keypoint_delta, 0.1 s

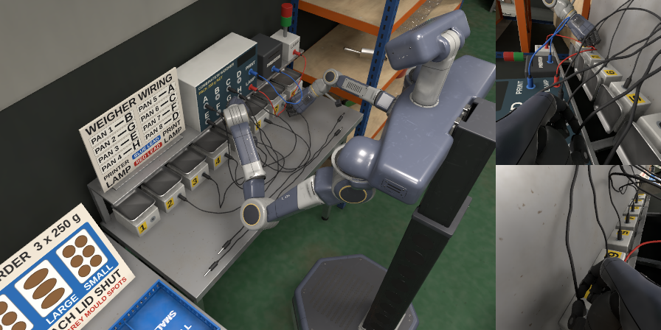R 178 1205 1437, -47 69 55, -60 21 -77, 0, tips 18 36 106, 19 56 108, 7 43 74, -10 40 66, -21 39 59. L -77 1015 1160, -56 71 43, -61 0 -79, 0, tips 18 -37 105, 19 -55 107, 6 -44 72, -10 -41 64, -21 -39 58. Base. Camera 1236, 0 74 68, 100 1 0

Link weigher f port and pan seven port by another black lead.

R495499504t501504498i500495498m500500497r500500497l501500497 L494499503500500500500500500t500495497i501507496m500500497r500500497l501500498 B500500500
